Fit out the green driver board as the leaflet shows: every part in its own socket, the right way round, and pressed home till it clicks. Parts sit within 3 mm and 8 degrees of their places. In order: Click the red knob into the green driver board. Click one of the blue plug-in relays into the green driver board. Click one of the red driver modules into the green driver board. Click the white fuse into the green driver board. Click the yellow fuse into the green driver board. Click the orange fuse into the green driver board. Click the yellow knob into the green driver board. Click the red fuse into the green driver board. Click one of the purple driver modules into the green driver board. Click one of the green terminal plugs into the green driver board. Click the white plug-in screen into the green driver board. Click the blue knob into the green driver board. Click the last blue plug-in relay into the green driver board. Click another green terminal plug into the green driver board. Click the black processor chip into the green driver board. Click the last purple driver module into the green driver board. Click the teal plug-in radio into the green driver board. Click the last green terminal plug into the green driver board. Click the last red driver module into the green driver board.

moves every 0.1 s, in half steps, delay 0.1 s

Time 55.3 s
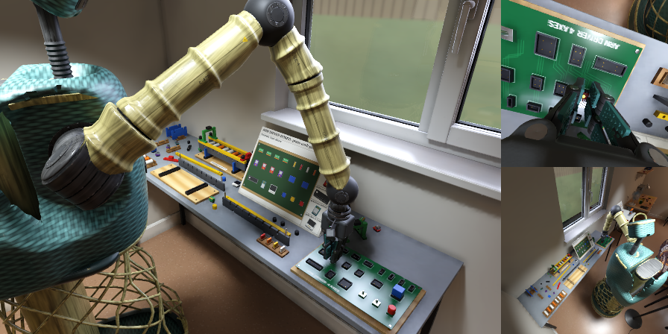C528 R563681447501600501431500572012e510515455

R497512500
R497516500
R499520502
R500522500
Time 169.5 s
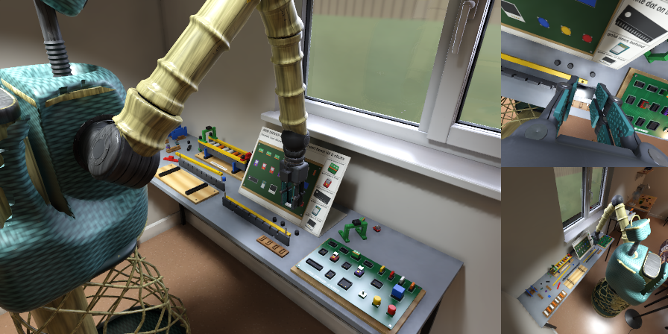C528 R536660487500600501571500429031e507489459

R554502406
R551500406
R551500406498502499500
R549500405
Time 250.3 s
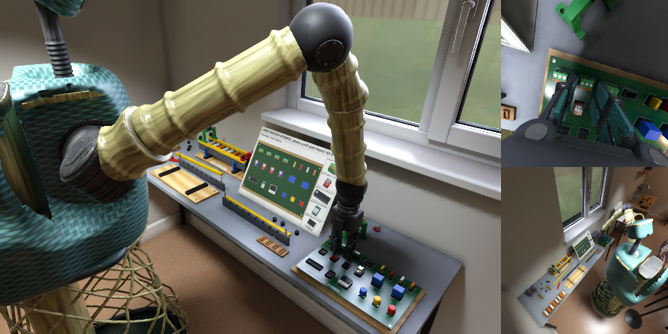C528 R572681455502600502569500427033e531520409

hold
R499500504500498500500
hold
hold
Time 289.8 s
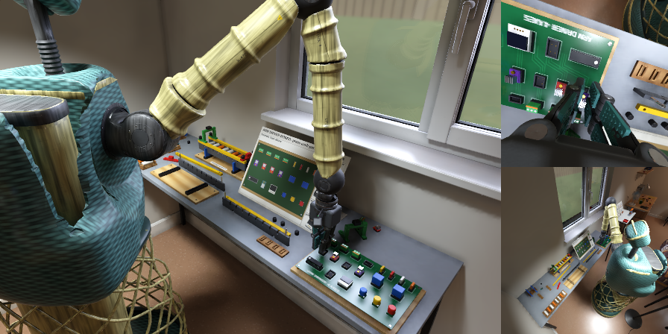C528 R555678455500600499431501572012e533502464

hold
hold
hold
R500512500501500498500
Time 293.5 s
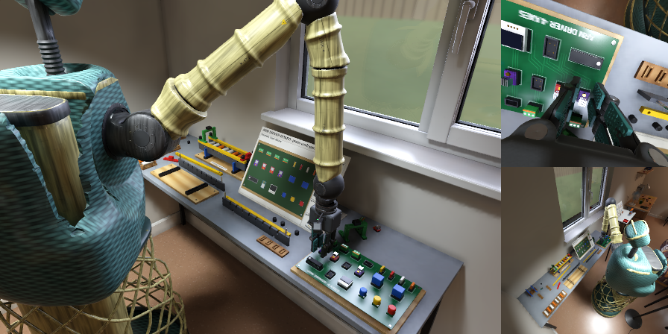C528 R556681455501600500431501572024e534504464

R479420529501486498500
R467422552498476499500
R456442574497468500500
R448462588499460502500
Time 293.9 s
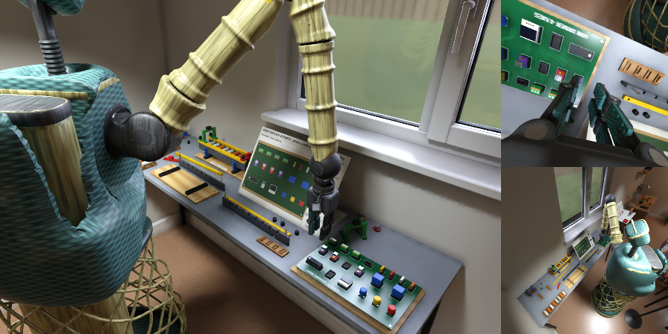C528 R552665461502600501424501565027e521490474

R447478593500458500500
R453488595500456500500
R456496594500456503500
R452496596500456503500
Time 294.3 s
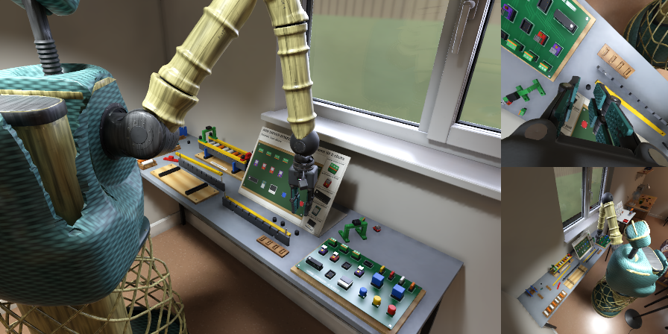C528 R541659481503600500408503538027e510485488

R447490597502456501500
R445488593500458500500
R446490594500458500500
R448494596502458501500
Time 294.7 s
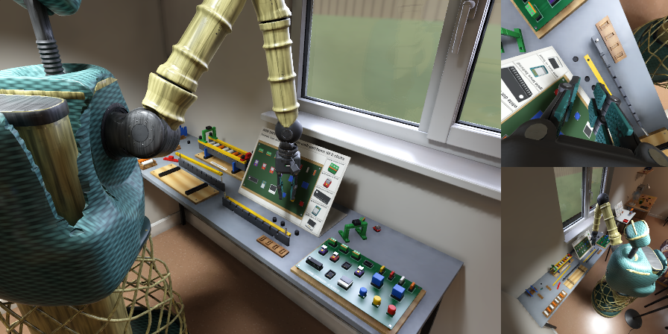C528 R530657502502600500400502506027e500482502

R446494594502456501500
R444492590502458501500
R441492591502458501500
R440492592502458501500
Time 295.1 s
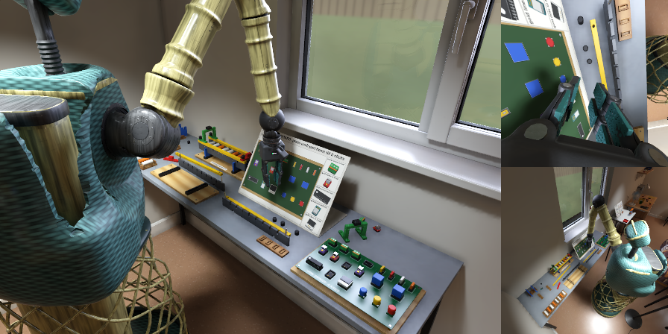C528 R518656522502600500403502474027e487481516

R440494590502458501500
R438492589502458501500
R436492587502458501500e448498531
R435492586502458501500
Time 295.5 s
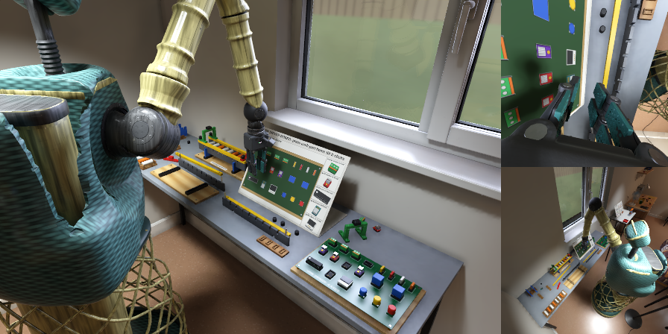C528 R504654542502600500417502445027e472481527

R434494583502460501500
R432494587502460501500
R429494584500460503500
R429492584500460503500
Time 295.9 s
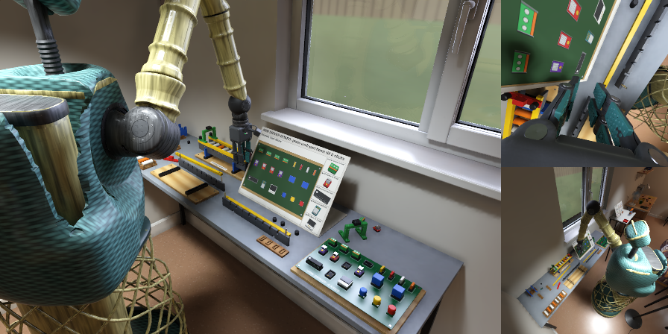C528 R489653560502600500437501422027e458482535

R428494581502460501500
R427494580502460501500
R425494579502462501500
R425494579502460501500
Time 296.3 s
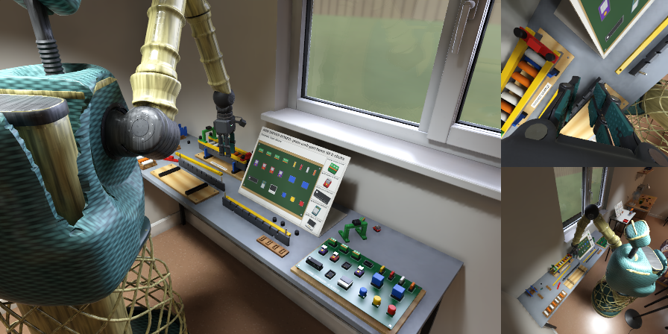C528 R473652578501600500464500407027e444484540

R425496579502460501500
R426498582502458501500
R427498580500458503500e479518519
R428500581500456503500e483520520
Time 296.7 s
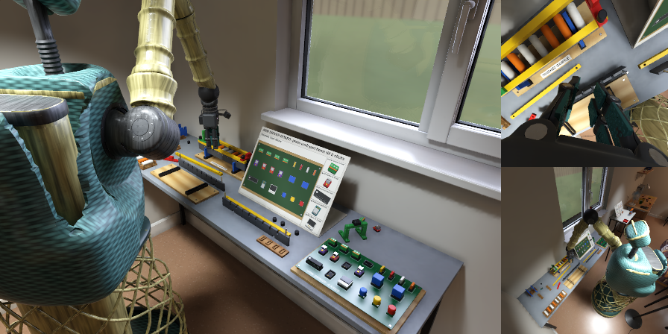C528 R456651595502600500494500400027e432487545

R433500582502454501500e482522524
R432502584502454501500
R432502587502452501500
R438506586502450501500
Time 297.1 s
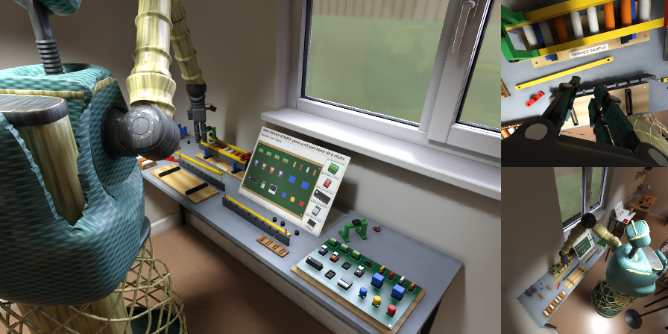C528 R441652613501600500528500404027e427492550

R438506589502448501500
R440508590500448500500
R441508591500446500500
R443510589502444501500
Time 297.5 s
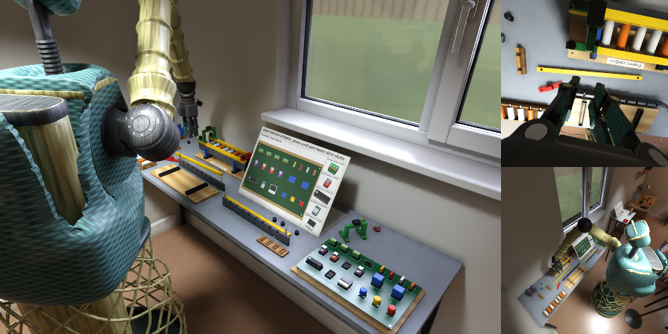C528 R427653632501600500563499422027e425500558

R446510592502442501500
R450512592502442501500
R451514595502442501500
R453516595502440501500
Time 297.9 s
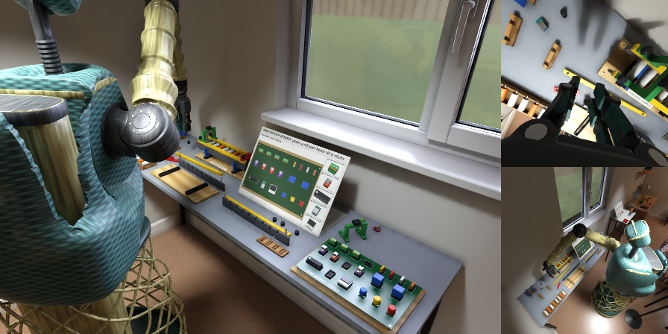C528 R415655652501600500590499456027e426513568

R453516595502438501500
R455520593502440501500
R455528593502440501500
R456540587502444501500
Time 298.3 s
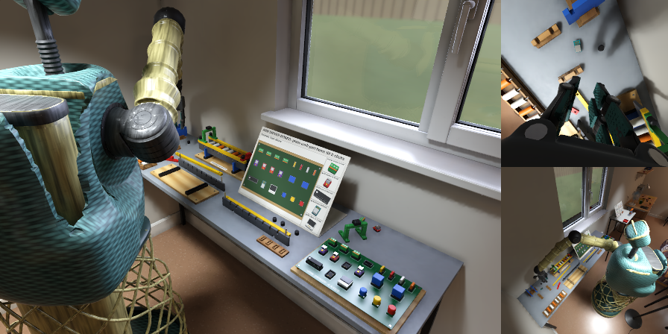C528 R405659673500600500600500501027e428531578

R458556581502448501500
R467568562502460501500
R481574536502476501500
R491564516504490501500
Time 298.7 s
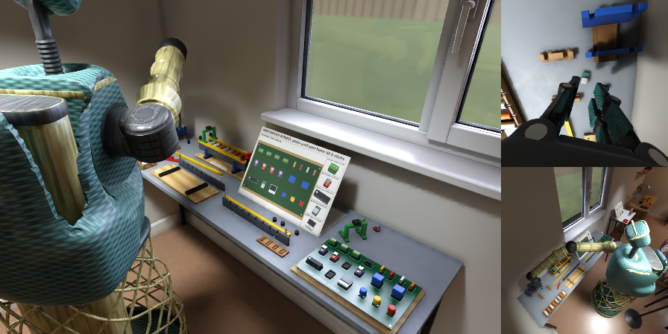C528 R396670690500600499593500538027e424558587

R495544504
R497522500
hold
R501502498500500500500
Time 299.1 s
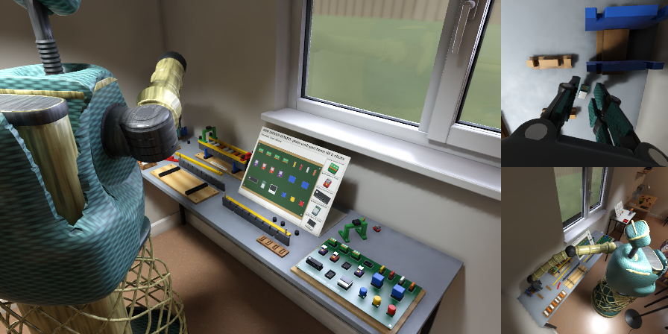C528 R395680692500600500591500542027e423568588

R501500498
hold
R500508500
R503522500500498500500
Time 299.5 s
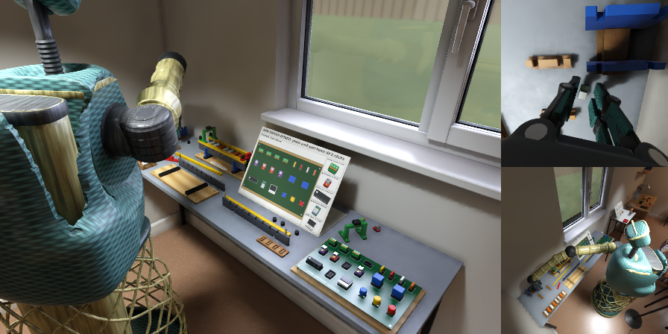C528 R395680692500600500591500542027e423568588

R503532500
R503532500
R500522500
R500510500
